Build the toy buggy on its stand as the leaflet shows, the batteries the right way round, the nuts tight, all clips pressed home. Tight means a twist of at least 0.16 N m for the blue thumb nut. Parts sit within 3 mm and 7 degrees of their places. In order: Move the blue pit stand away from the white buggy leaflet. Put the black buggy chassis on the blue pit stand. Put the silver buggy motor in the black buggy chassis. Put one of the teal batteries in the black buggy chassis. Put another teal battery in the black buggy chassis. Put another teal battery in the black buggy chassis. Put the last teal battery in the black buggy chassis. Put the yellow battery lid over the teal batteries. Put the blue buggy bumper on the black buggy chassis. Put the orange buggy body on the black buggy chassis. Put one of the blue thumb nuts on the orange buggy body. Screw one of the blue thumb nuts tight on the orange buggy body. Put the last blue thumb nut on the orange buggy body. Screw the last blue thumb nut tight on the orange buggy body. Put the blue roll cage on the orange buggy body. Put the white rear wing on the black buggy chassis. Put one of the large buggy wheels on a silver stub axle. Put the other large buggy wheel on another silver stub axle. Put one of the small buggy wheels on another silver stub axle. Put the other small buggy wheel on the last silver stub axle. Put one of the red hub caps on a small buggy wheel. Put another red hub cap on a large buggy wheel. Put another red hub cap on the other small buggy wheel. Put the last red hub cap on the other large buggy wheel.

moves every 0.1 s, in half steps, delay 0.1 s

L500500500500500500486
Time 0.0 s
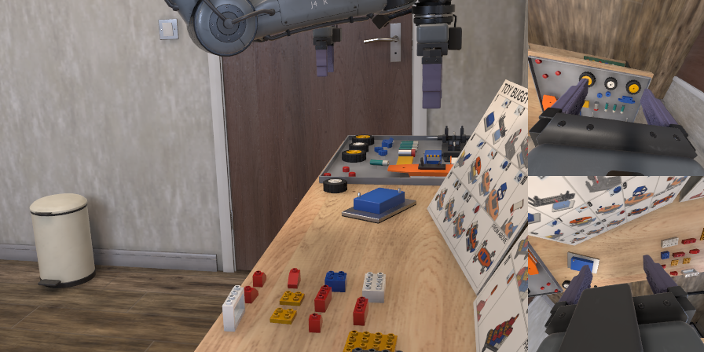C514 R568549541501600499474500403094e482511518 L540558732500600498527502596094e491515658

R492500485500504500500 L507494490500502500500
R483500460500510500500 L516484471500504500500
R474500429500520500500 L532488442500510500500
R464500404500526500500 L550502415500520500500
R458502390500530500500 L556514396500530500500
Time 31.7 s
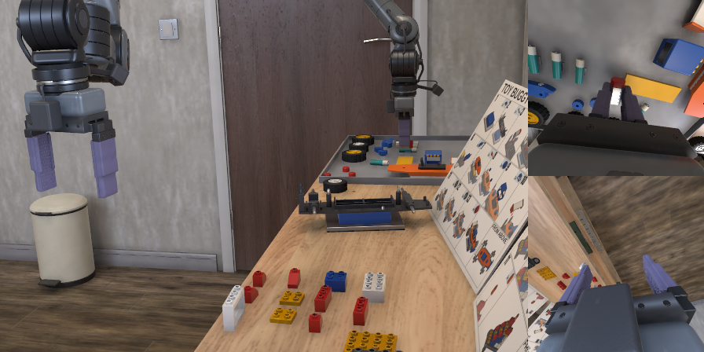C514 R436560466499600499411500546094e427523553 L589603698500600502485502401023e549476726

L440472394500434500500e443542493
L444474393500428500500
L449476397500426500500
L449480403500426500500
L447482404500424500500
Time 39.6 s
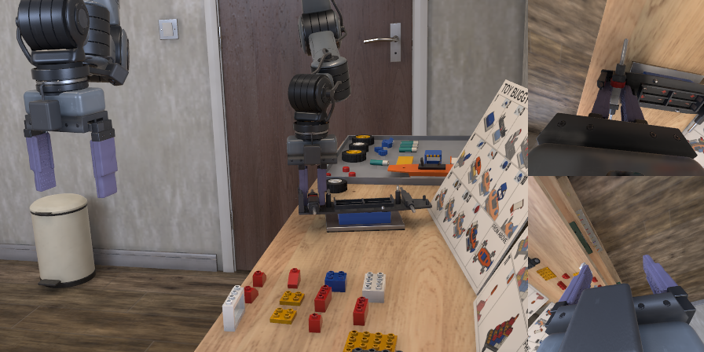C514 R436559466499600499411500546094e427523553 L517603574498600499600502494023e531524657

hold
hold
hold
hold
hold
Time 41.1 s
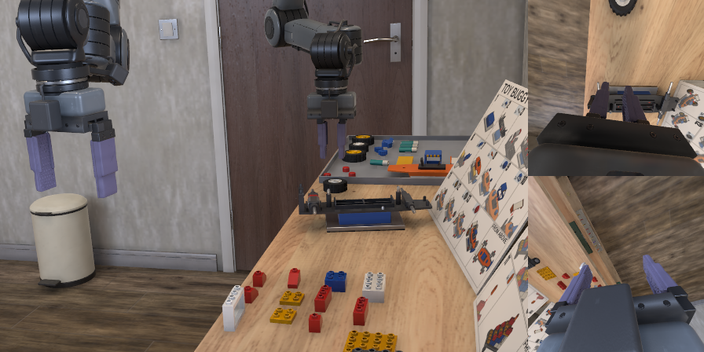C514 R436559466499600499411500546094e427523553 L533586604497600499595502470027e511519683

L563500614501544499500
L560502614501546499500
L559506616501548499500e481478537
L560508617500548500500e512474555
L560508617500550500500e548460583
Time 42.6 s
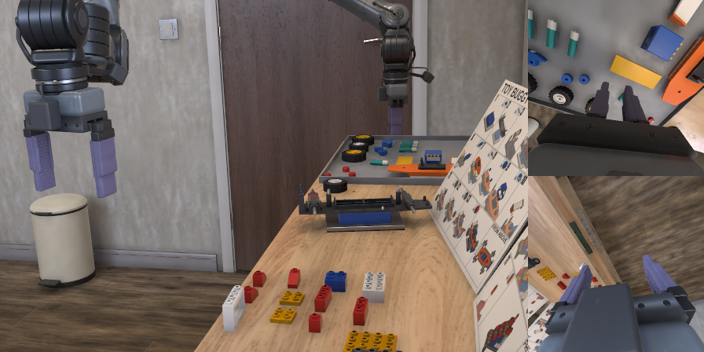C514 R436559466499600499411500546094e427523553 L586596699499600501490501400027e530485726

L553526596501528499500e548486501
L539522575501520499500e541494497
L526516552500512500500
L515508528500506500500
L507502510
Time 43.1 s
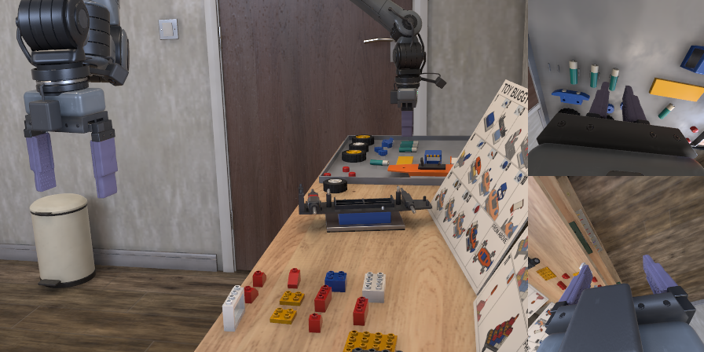C514 R436560466499600499411500546094e427523553 L596601717499600501474501404027e539483725

L500502503
hold
hold
hold
L499516499
L497532497
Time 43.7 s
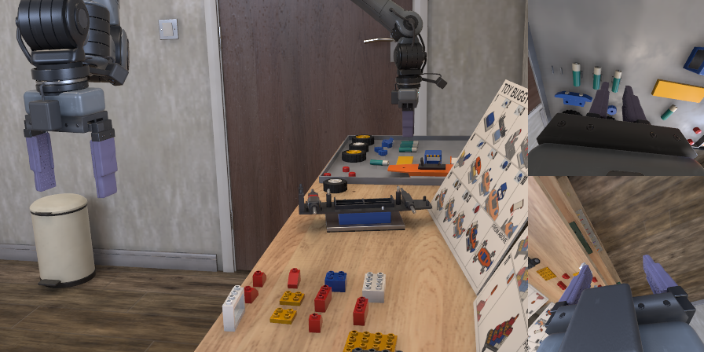C514 R436560466499600499411500546094e427523553 L597602717499600502473501404027e540483725

L497536497
L500534500
L500528500
L499520499
L499510499
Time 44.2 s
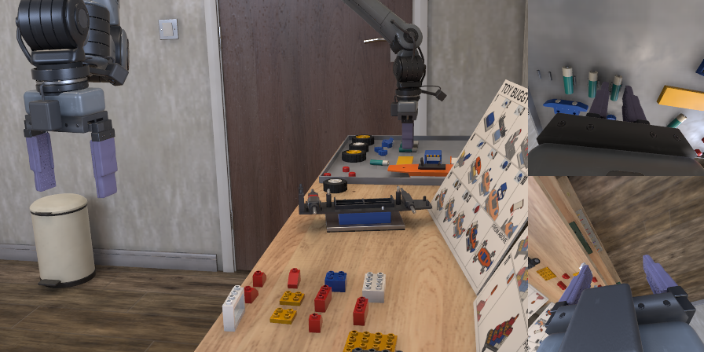C514 R436560466499600499411500546094e427523553 L596611717499600502473501404027e542488721

hold
hold
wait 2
L500502503
hold
hold
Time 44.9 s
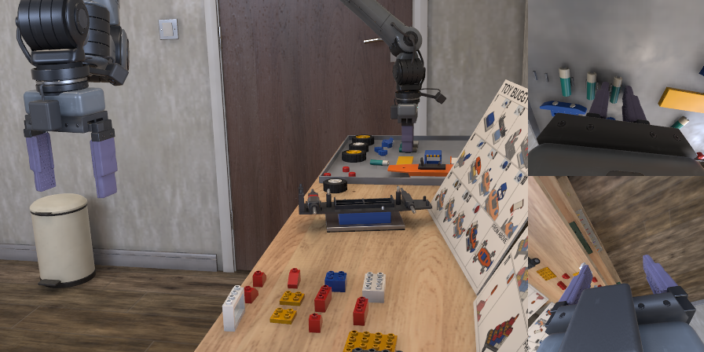C514 R436560466499600499411500546094e427523553 L596612717499600502473501404027e543489720

hold
L500500500500500500479
hold
hold
hold
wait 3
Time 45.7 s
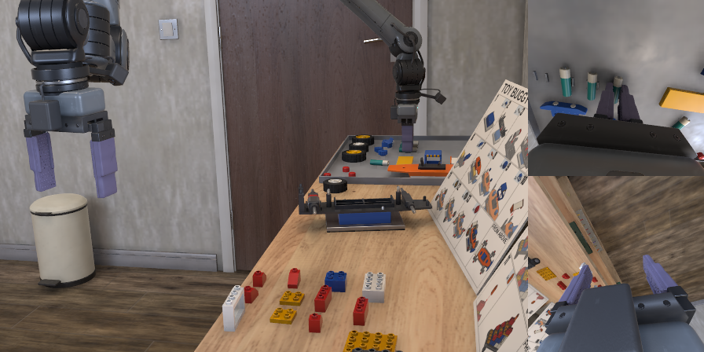C514 R436560466499600499411500546094e427523553 L596612717499600502473501404013e543489720

hold
L496488496
L488468486
L468456467e456476527
L441454440500498500500e434480526
L425462419
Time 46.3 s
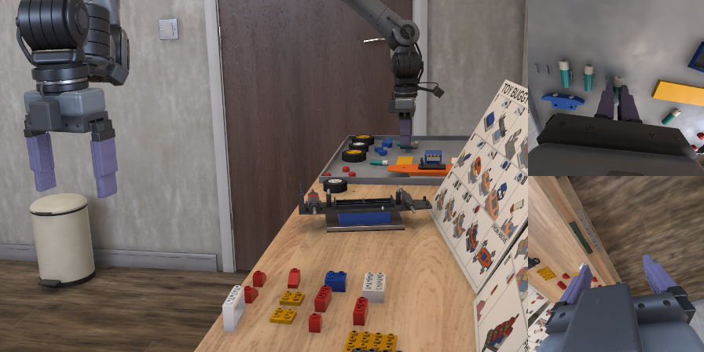C514 R436560466499600499411500546094e427523553 L593606713500600502473502404013e538485724

L422472408500496500500
L426478401e446506499
L429480395499496501500
L434482392499494501500
L440482389500494500500e470530480
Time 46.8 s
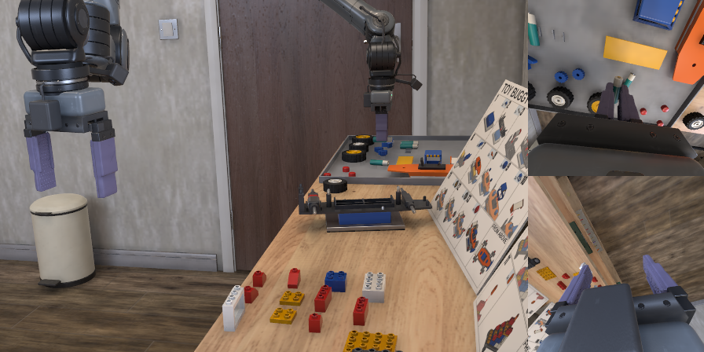C514 R436559466499600499411500546094e427523553 L570597685500600502477502403013e520486726

L444482384500494500500e472540471
L448484383500494500500e480548462
L454484383500494500500e486556454
L461484381499494501500e487564441
L468488379499494501500e485570426
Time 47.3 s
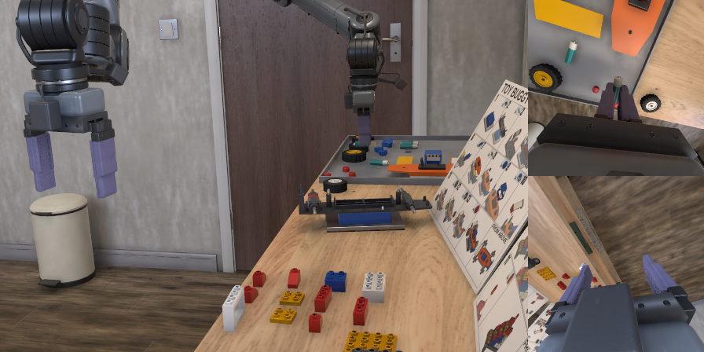C514 R436560466499600499411500546094e426523553 L555592653500600502483502401013e515500714

L470492376500494500500e483570413
L475494375500494500500e483568404
L482496373500494500500e490560397
L490500373500494500500e507552399
L496504373500494500500e527544404
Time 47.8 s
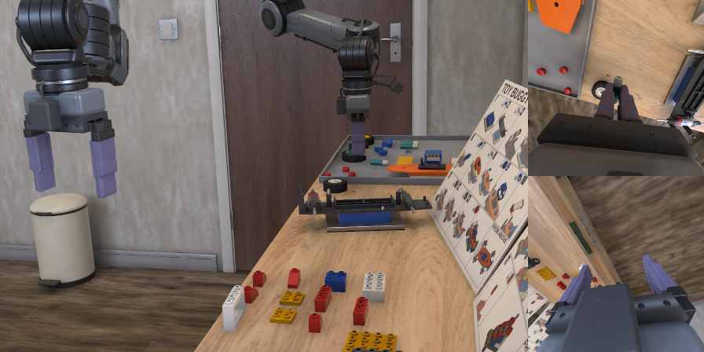C514 R436559466499600499411500546094e426523553 L548590618500600502489502401013e512518687

L503506374500494500500e539536405
L507506372e545528402
L510510381497496500500e551520408
L511516398e553512420
L512520426500498500500e546504442
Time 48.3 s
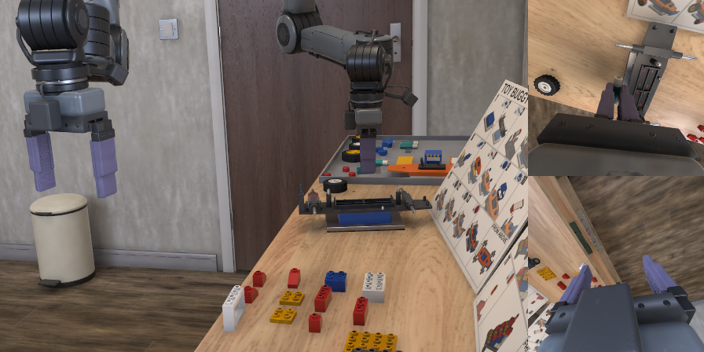C514 R436559466499600499411500546094e426523553 L549593586500600502493502400013e522524665

L507522457
L502518483
L501510499
hold
hold
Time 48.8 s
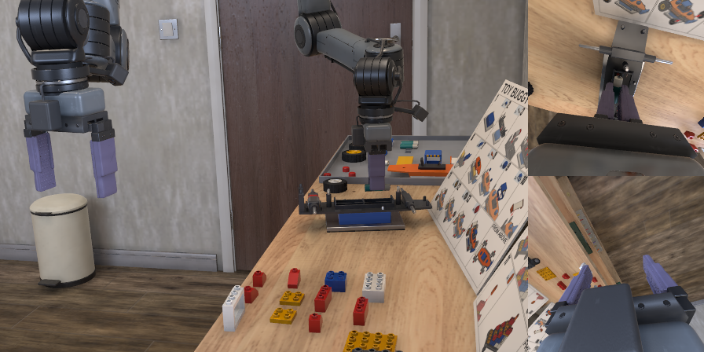C514 R436560466499600499411500546094e427523553 L551597575500600502494502400013e530524656

hold
hold
L497506497
L493512496
L497512497
L500512500
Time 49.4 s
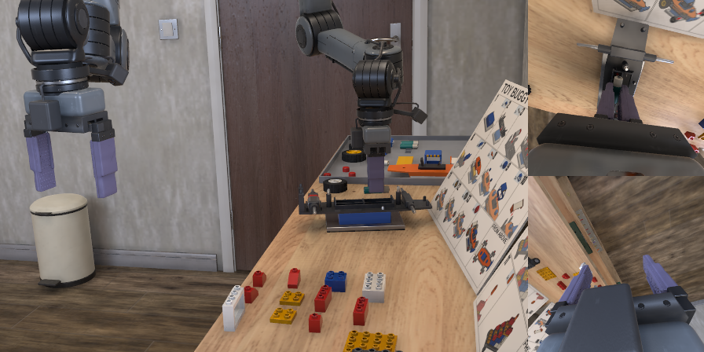C514 R436559466499600499411500546094e427523553 L550599575500600502494502400013e531524656

L503510500
L504508501
L503510500
L503512500
L501508499
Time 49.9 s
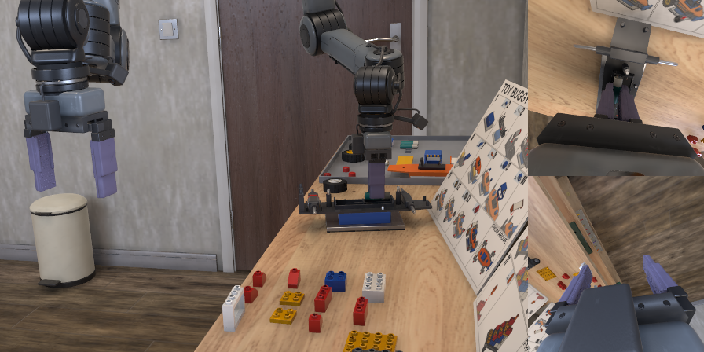C514 R436560466499600499411500546094e427523553 L551602575500600502494502400013e534524656

L500502500
hold
hold
L500500500500500500514
L500500500500500500512
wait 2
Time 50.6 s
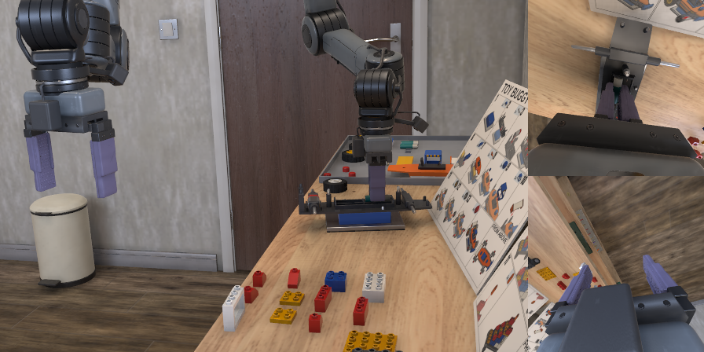C514 R436560466499600499411500546094e427523553 L551603575500600502494502400014e535524655

hold
hold
L499498501
L497478509
L497460524
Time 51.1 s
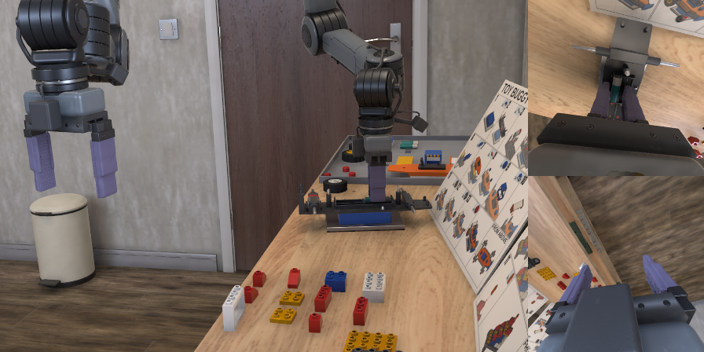C514 R436559466499600499411500546094e427523553 L551602575500600502494502400025e534524656

L491460557
L486468591
L487478614500502500500
L490486622500504500500
L498490625500504500500
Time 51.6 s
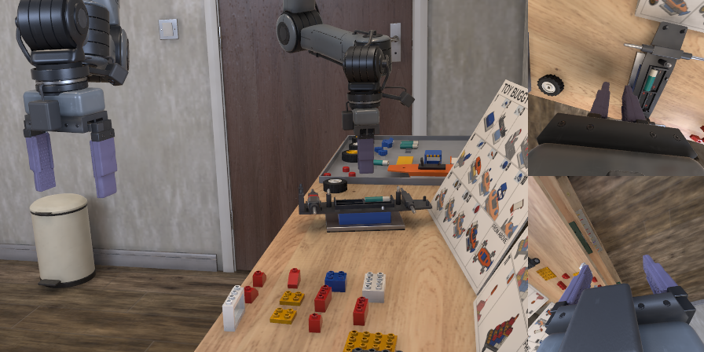C514 R436560466499600499411500546094e427523553 L548593597500600501493501400025e521523671

L503492626500504500500
L506494626501506501500
L510496624501506501500
L514496623500504500500e503436602
L518496627501506499500e510424603
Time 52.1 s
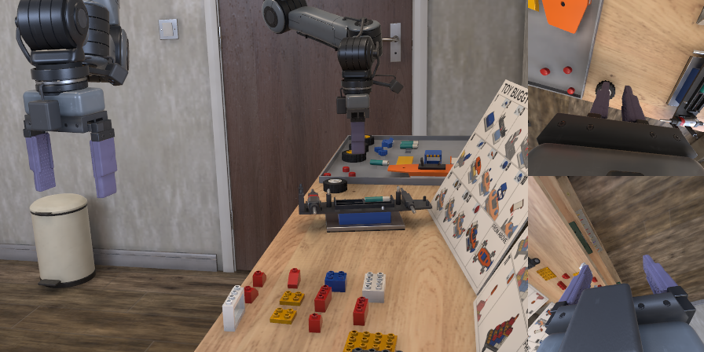C514 R436559466499600499411500546094e427523553 L550590635500600501488501401025e514508704

L524500624500506500500e514422590
L531504619500506500500e514424576
L536506619500506500500e511428562
L541506620500506500500e510434551
L548506616500506500500e513444539
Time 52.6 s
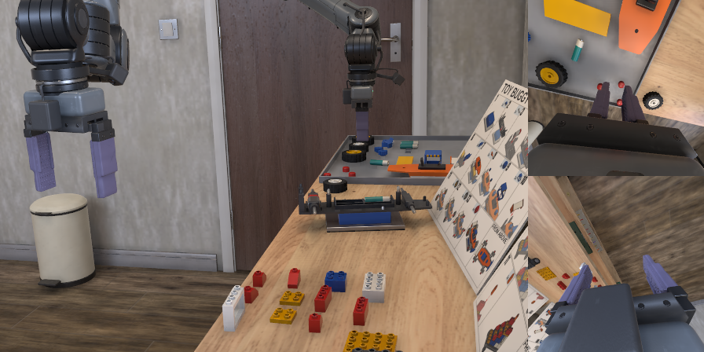C514 R436560466499600499411500546094e427523553 L558591666500600501483501402025e516491722

L552510611500506500500e515456528
L557512608500506500500e522466521
L561514604501506499500e514488508
L567514601501504499500e513504498
L567518598500504500500e530504498
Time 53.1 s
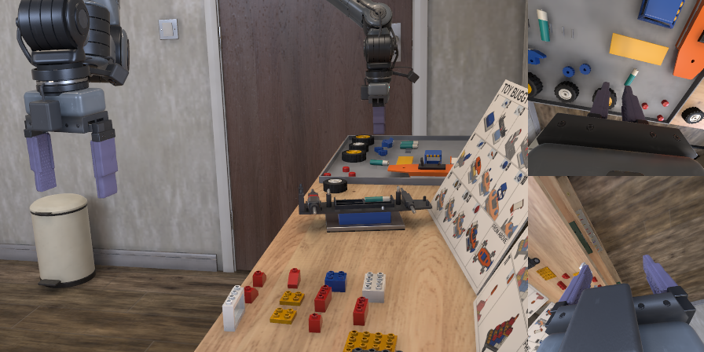C514 R436560466499600499411500546094e427523553 L576595699500600501477501403025e522481729

L574520597500504500500e552502497
L577520594500504500500e563504494
L571518583
L557514570501502499500
L540510548
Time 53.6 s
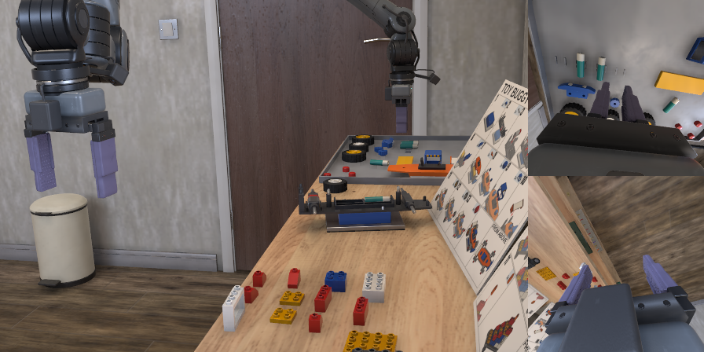C514 R436560466499600499411500546094e426523553 L596600723500600501474500404025e538481727

L524506528
L510504512
hold
L499500501
hold
hold
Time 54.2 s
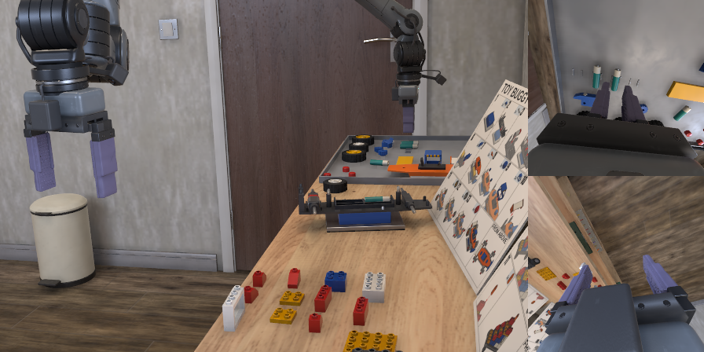C514 R436559466499600499411500546094e426523553 L599601727500600501473501404025e541482726

hold
L500518500
L503536500501500501500
L501542499
L501540499
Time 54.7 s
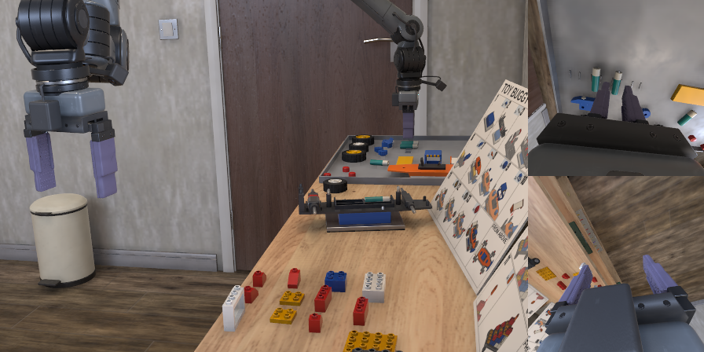C514 R436559466499600499411500546094e426523553 L599607727499600502473501404025e544486722

L500532500
L499522499
L500512500
hold
hold
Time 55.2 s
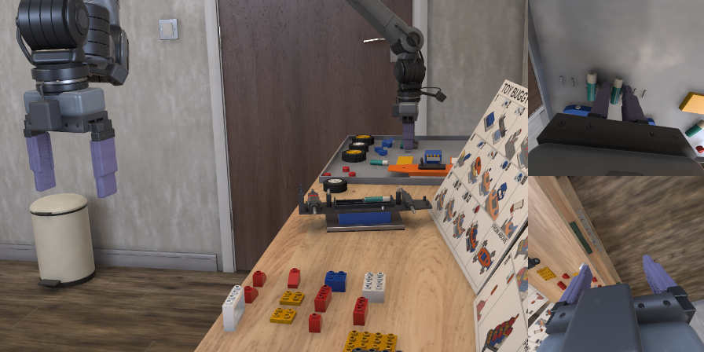C514 R436560466499600499411500546094e426523553 L599613727499600502473502404025e546489719

hold
hold
L500500500500502500481
hold
L500500500500500500500
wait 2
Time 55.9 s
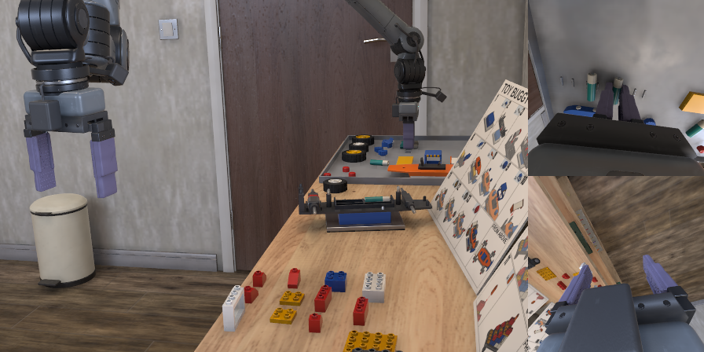C514 R436560466499600499411500546094e426523553 L599613727500600502473502404013e546489719

hold
L501488493e490498505
L502466480500498500500
L507454452500490500500
L514454412497478500500
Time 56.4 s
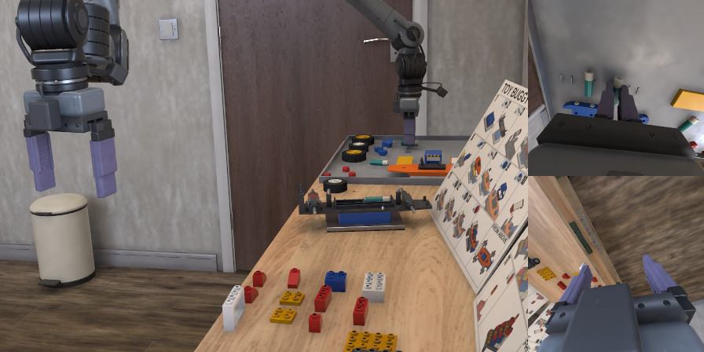C514 R436559466499600499411500546094e426523553 L599608724500600502475502403013e544488721

L515462382497466500500
L511470374496454502500e485538475
L509474374494444500500e485552464
L507478372494434500500e484556455
L503482374494428500500e483560448
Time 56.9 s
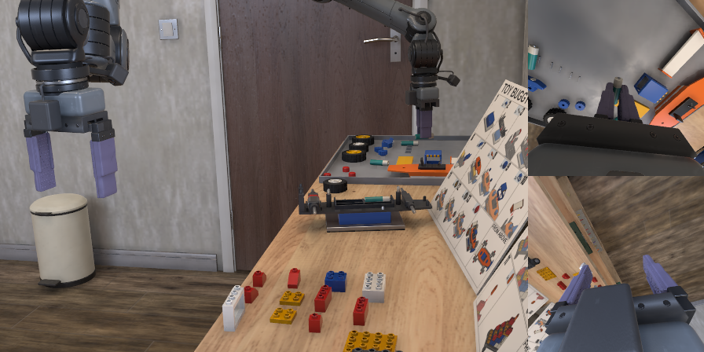C514 R436560466499600499411500546094e426523553 L602598688500600498524498403013e538497715

L497486377496426499500e478560441
L492488383496424496500e471560437
L488486387496424496500e467556430
L484486392496424496500e462554423
L481486395496422496500e455550419
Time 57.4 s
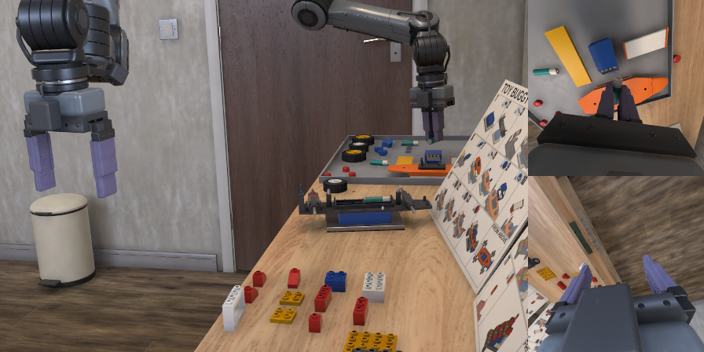C514 R436559466499600499411500546094e426523553 L599593655506600495582492444013e529513697

L475490400497424494500e449542420
L474490402500424494500e451530429
L471492402500424494500
L469494405500424494500
L462494409500424494500
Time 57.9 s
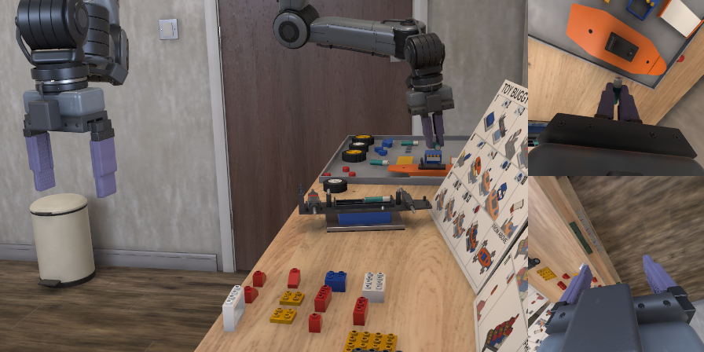C514 R436559466499600499411500546094e426523553 L591591630512599501599488508013e519520681

L456494409501424493500
L452496408503424494500
L449498405503424494500
L439500402503426497500
L432504400504428498500
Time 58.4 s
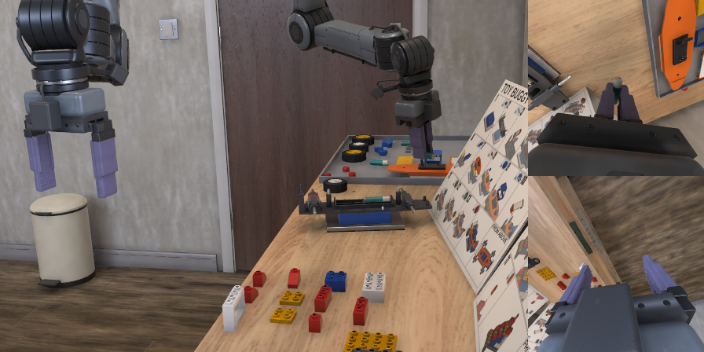C514 R436560466499600499411500546094e426523553 L578590603513598513567482572013e528522676

L424506396504432498500
L419506397503438497500
L421510406503448500500
L428520419501460501500
L446526441500474500500
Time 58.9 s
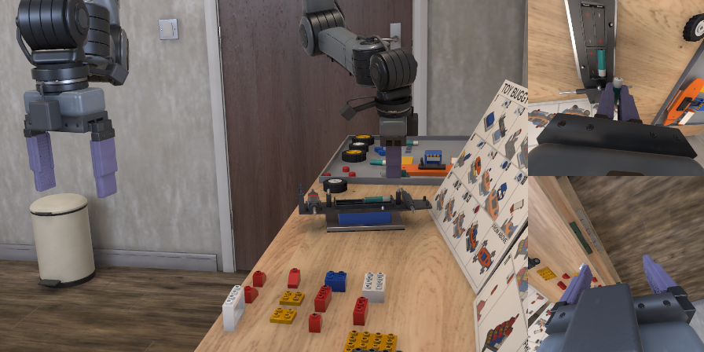C514 R436559466499600499411500546094e426523553 L556593575504597522516478596013e533524652

L468526467500486500500
L485520489500494500500
hold
hold
L500500500
hold
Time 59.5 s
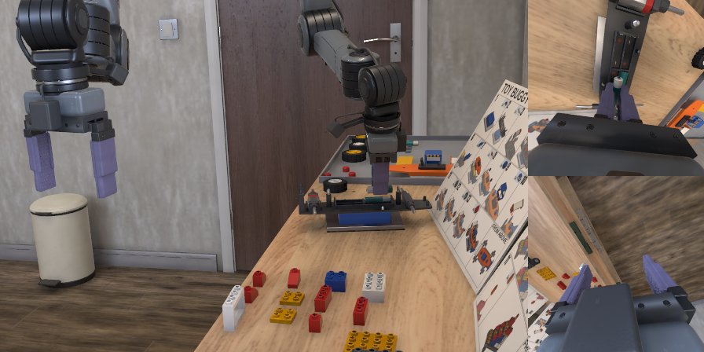C514 R436560466499600499411500546094e427523553 L550598568502597523506477597013e531523642

hold
L500500500500498500500
hold
hold
L496506502
L490512502501498499500
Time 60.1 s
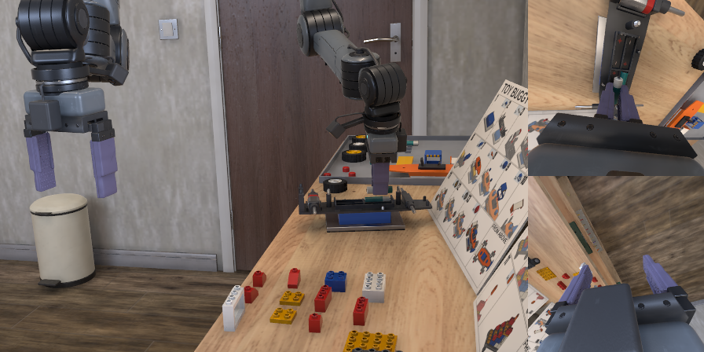C514 R436560466499600499411500546094e427523553 L550598568502597522505477597013e530523642

L493514502
L499514499
L504512498
L506508500
L503506500
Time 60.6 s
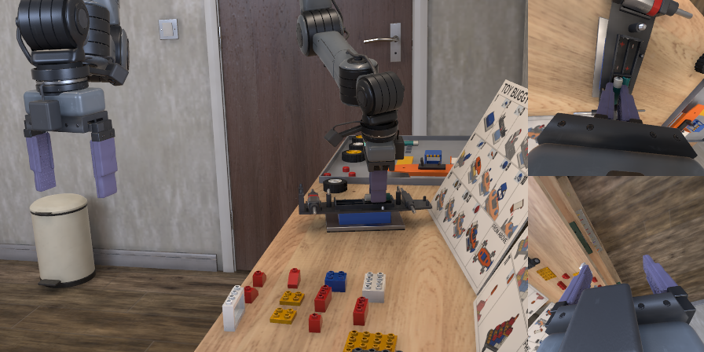C514 R436559466499600499411500546094e427523553 L549601568502597523504477597013e530523641

L501508501
hold
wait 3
L500500500500500500514
L500500500500500500506
hold
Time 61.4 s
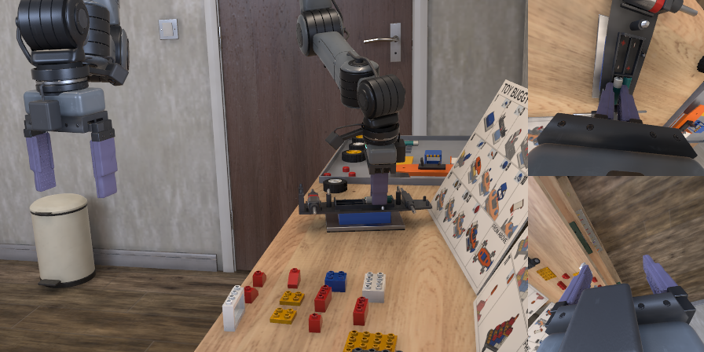C514 R436560466499600499411500546094e427523553 L550603569502597523504477597013e530523641

hold
hold
hold
L500486503
L502464510
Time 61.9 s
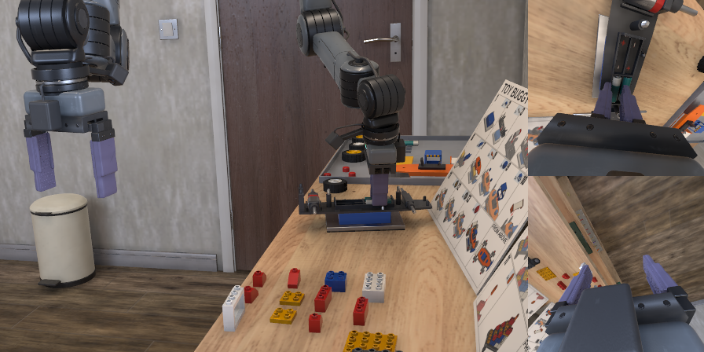C514 R436559466499600499411500546094e427523553 L550601569502597523504477597019e530523641

L510454531
L519456562
L527470591
L533486614
L538494623
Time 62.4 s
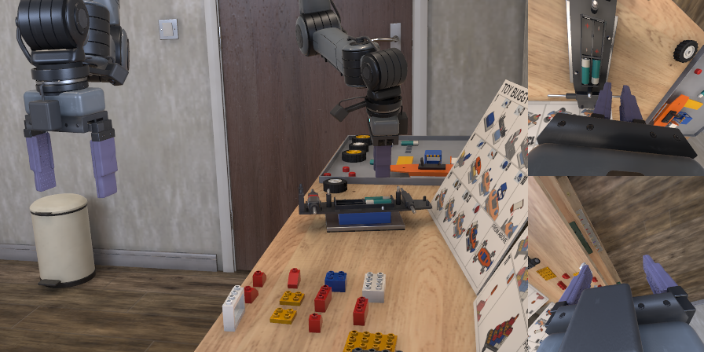C514 R436560466499600499411500546094e427523553 L554592584502597523504477597019e530524655

L538496626
L537496622
L536494619500500500500e450480577
L535494618500502500500
L534496619500504500500
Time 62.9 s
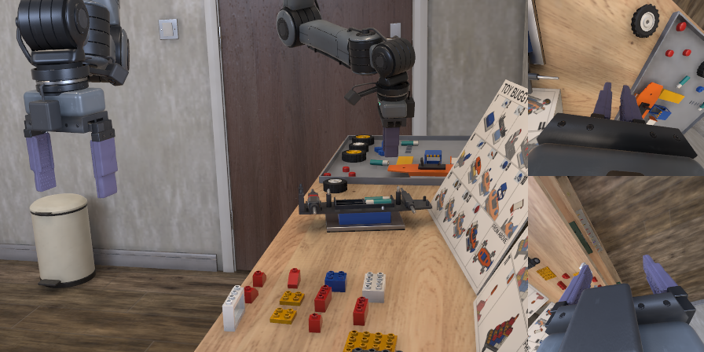C514 R436560466499600499411500546094e427523553 L565590619502598522505478597019e521520681

L536498619500518500500
L538500615499540499500
L535502606497556500500
L529504592496566502500
L527504580496572502500
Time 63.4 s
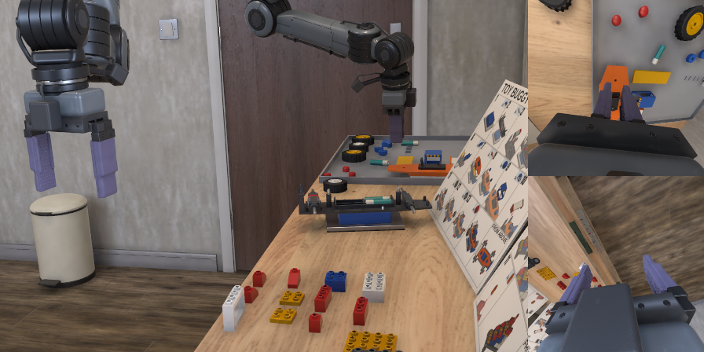C514 R436560466499600499411500546094e427523553 L575590651508598518537480591019e502513692

L525504573496574502500e460494482
L525504567497574503500e480500481
L520504563497574503500e500504492
L518506560497574506500e520502513
L518506560499574504500e538494538
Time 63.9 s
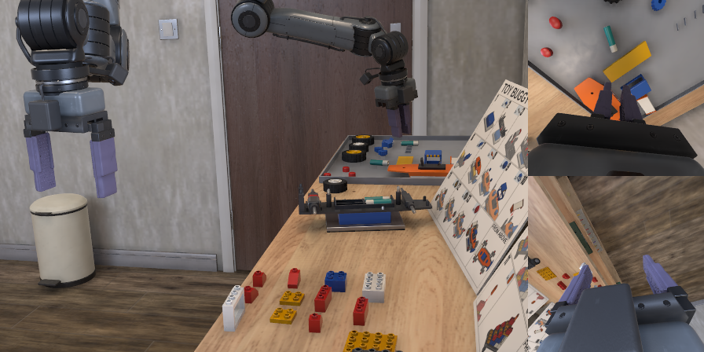C514 R436559466499600499411500546094e427523553 L581592673514599505592485537019e494512689

L520506560499572504500
L518508563500572506500
L519506562500574506500
L518506560502574507500e556466566
L516506562502572507500e554464556
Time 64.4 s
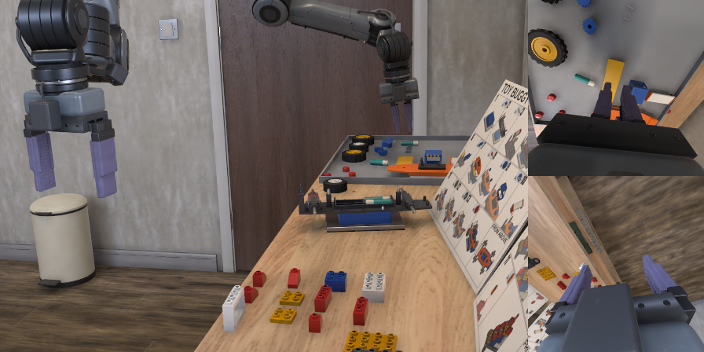C514 R436560466499600499411500546094e426523553 L587593691509600497594491467019e509505707

L516508562502572504500e553460552
L515510566504572504500e553458549
L516510567504574504500e555460543
L518508569503574503500e556460536
L519508573506572503500e556458531
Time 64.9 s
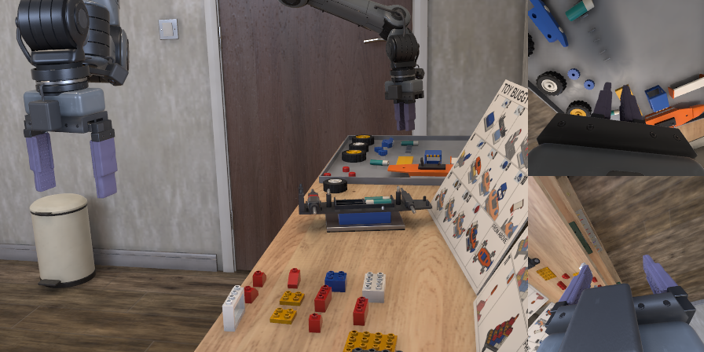C514 R436559466499600499411500546094e426523553 L593596709501600496550496413019e524493720

L521510577506572503500e559460525
L522514581504574501500
L522516581506568500500
L521516580504558498500
L519512564503544500500
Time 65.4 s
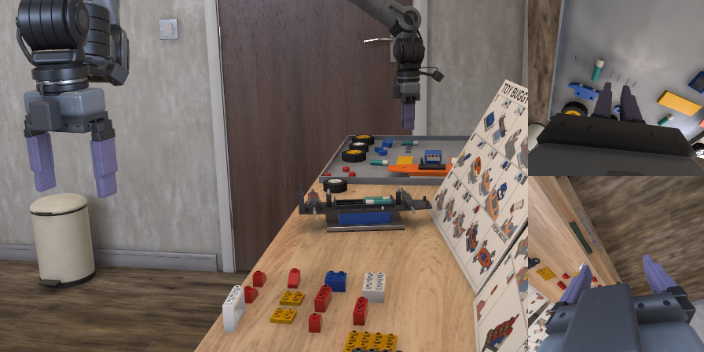C514 R436560466499600499411500546094e427523553 L599599729499600500492500400019e538485725

L514508543503528500500
L509504522501514499500
L503502508501506499500
hold
hold
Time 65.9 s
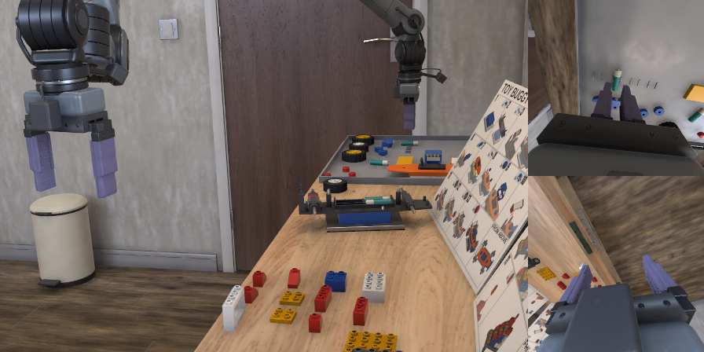C514 R436559466499600499411500546094e426523553 L602601738500600502472502404019e546482724

hold
hold
L500500500500500500506
hold
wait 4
L500510497
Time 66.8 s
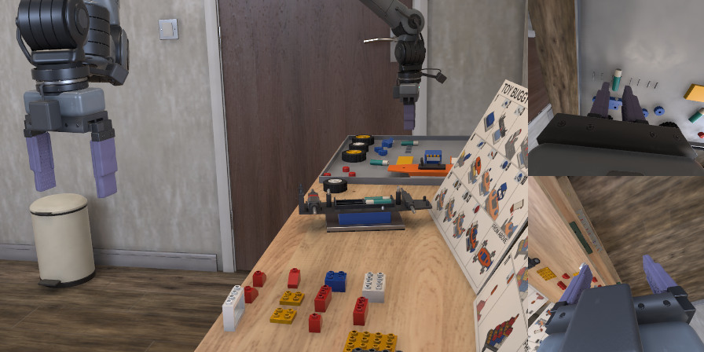C514 R436560466499600499411500546094e427523553 L602601738500600502472502404025e546482724

L500526497500498500500
L501536499
L501540499
L501534499
L500526500
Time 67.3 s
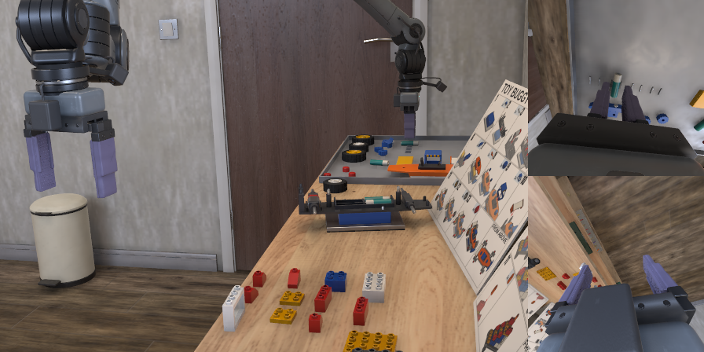C514 R436559466499600499411500546094e426523553 L602608737500600502473502404025e549487719

L499516501
hold
L500502500
hold
hold
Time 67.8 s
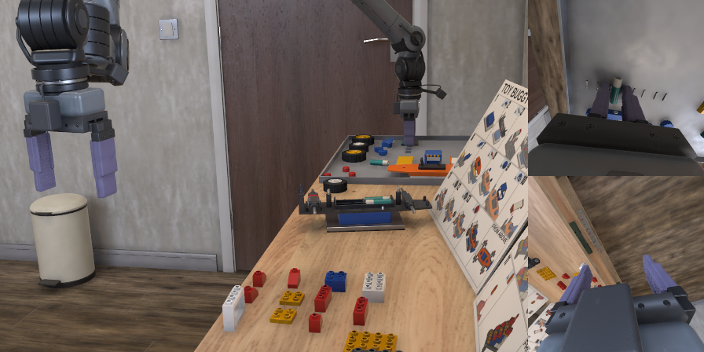C514 R436560466499600499411500546094e426523553 L602612737500600502473502404025e551490717

hold
L500500500500500500481
hold
hold
hold
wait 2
